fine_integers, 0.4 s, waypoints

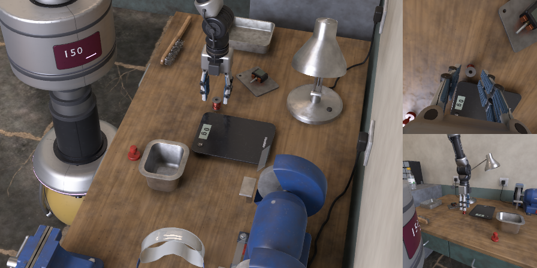R 425 314 66, 0 0 -100, 69 73 0, 50. Camera 1674 -478 1389, -60 36 -71, 51 86 0
42468,31374,6609,-11623,-29170,-19,5031

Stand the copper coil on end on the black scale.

42517,31531,2446,-11638,-29168,-20,5031
